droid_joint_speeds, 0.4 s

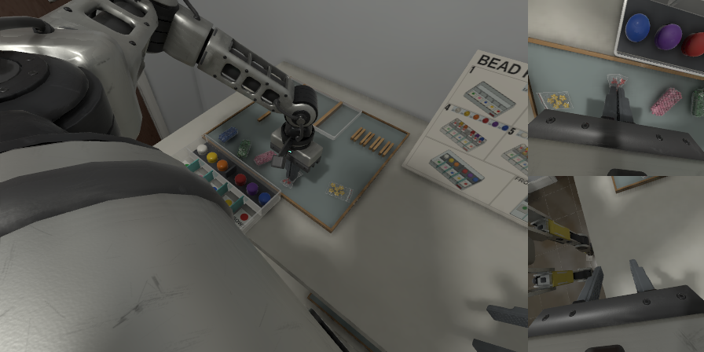R joints 95 54 -118 120 -80 42 -40, 350 -111 944, -4 50 -86, 100 9 0, 48. L joints 82 60 -117 101 -102 57 -128, 395 313 831, 0 0 -100, -12 99 0, 2. Torso joints 476. Base. Head 50 53. Camera 88 57 1341, 39 46 -80, 77 -64 0

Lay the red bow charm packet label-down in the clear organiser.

[0.01, 0.00, 0.00, 0.00, 0.00, 0.01, 0.01, 0.57, 0.20, 0.39, 0.01, 0.60, -0.13, 0.25, 0.18, 0.97, -0.003, 0.000, 0.000, 0.000, 0.00, 0.00]
